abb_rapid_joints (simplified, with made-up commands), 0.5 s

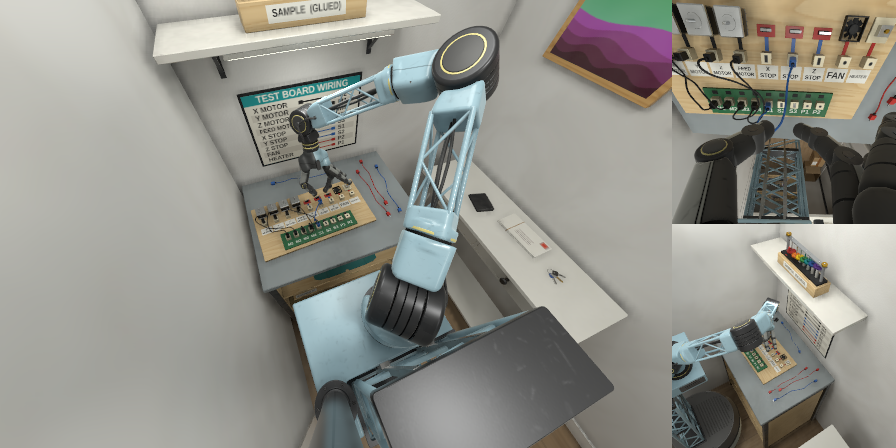R joints 45 55 66 109 132 -72 -48, 603 12 195, -29 -2 -96, 3 -100 1, 25, tips 0 -25 176, 30 124 157, 0 23 178, -30 122 159. Torso joints 613. Base. Camera 5 178 900, 50 -20 -84, -37 -93 0
MoveAbsJ [44.6,55.1,66.0,109.3,132.4,-72.1,-47.8], v10, fine, tool0;
g_MoveTo 24.5;
Set_thumb [0.0,-25.1,175.6];
Set_index [30.3,124.2,157.5];
Set_middle [0.0,22.7,177.7];
Set_ring [-30.3,122.1,159.3];
Set_torso [612.9];
Set_base [0.0,0.0,0.0];

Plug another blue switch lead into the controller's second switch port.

MoveAbsJ [54.5,51.5,67.4,113.6,125.8,-63.2,-50.0], v200, fine, tool0;
g_MoveTo 24.3;
Set_thumb [0.0,-25.3,175.5];
Set_index [30.3,124.8,157.2];
Set_middle [0.0,22.9,177.6];
Set_ring [-30.3,125.4,156.1];
Set_base [0.1,-0.1,0.0];
